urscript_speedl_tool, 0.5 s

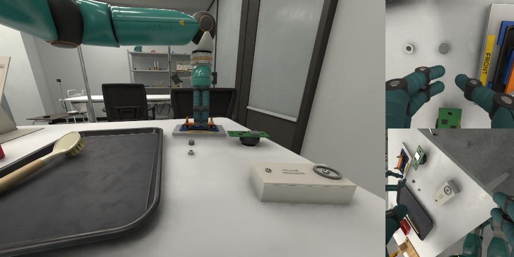R 369 -37 128, -47 77 44, 56 64 -52, 109, tips 0 -64 145, 12 63 146, -12 62 147. L 25 99 409, 0 100 -2, 6 2 100, 13, tips 0 16 145, 12 -14 147, -12 -14 146. Base. Head 22 17. Camera 923, 0 29 96, 100 0 0

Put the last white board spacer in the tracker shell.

speedl(in_tool([0.000, 0.000, 0.000, 0.00, 0.00, 0.00]), a=5) # right
rq_move(33) # right
set_thumb([0.000, 0.000, 0.000]) # right
set_index([0.000, 0.000, 0.000]) # right
set_middle([0.000, 0.000, 0.000]) # right
speedl(in_tool([0.043, -0.118, 0.050, 0.01, 0.01, 0.00]), a=5) # left
rq_move(216) # left
set_thumb([0.000, 0.006, 0.000]) # left
set_index([0.000, -0.004, 0.000]) # left
set_middle([0.000, -0.002, 0.000]) # left
set_base([0.000, 0.000, 0.000])
set_head([0.00, 0.00])
